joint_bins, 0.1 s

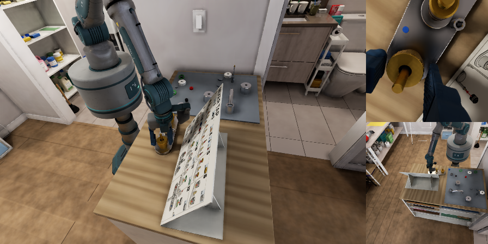R joints 37 51 101 0 28 35, 476 -331 47, 0 0 -100, 95 32 0, 54. Torso joints 305. Base. Camera 694 -761 615, -23 68 -70, 97 24 -8

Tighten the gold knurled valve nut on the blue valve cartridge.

128 128 129 128 127 114 152 128 128 128 128
